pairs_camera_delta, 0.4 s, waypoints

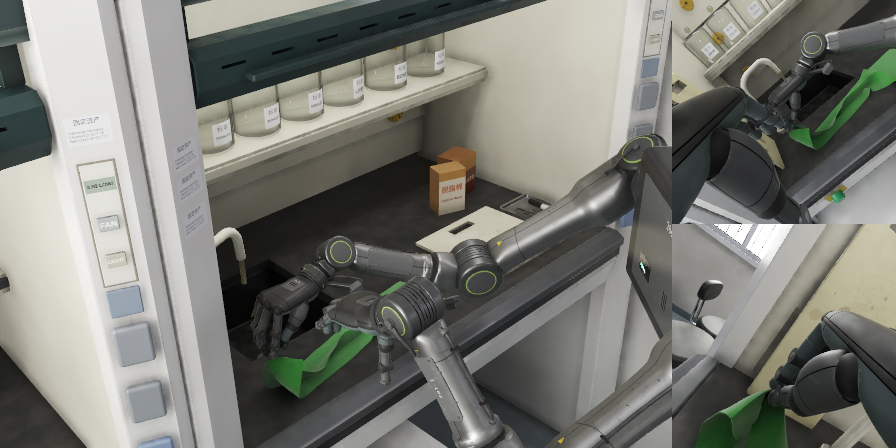R -130 262 1623, -30 95 10, -66 -14 -74, 0, tips 18 45 150, 24 60 149, 4 59 150, -15 58 145, -33 60 130. L 48 216 1360, -9 76 64, 51 59 -62, 114, tips 18 13 147, 25 -124 148, 5 -125 149, -15 -125 145, -33 -123 122. Camera 1117, -5 -88 -47

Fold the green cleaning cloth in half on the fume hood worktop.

R: position x=-31 y=+67 z=-4 rotation rx=-1.6 ry=+0.3 rz=+6.1 thumb thumb_x=+1 thumb_y=+20 thumb_z=-6 index index_x=+0 index_y=-6 index_z=-3 middle middle_x=+1 middle_y=-4 middle_z=-2 little little_x=+0 little_y=+1 little_z=-1 | L: position x=+0 y=+0 z=+0 index index_x=+0 index_y=+0 index_z=+0
